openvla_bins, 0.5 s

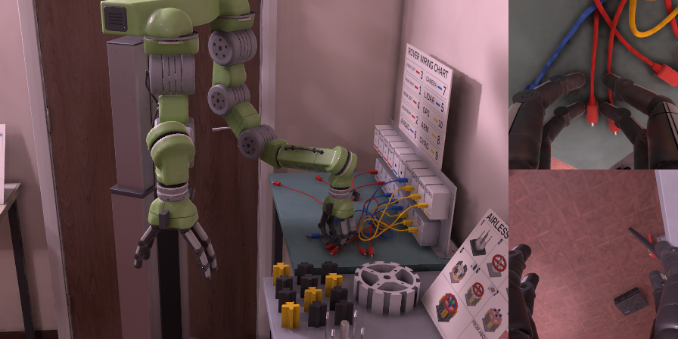R -159 190 1301, -1 93 37, 96 12 -27, 126, tips 18 -74 147, 18 74 147, -18 74 147, -18 -74 147. L 246 213 1925, 0 93 38, 67 28 -69, 17, tips 18 17 147, 18 -16 147, -18 -17 146, -18 15 146. Base. Camera 918, 1 -93 -37

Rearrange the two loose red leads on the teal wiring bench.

128 128 128 128 128 128 255 128 128 128 128 128 128 128 128 128 128 128 128 129 130 128 128 128 128 35 128 128 128 128 128 128 128 128 128 128 128 128 128 128 128
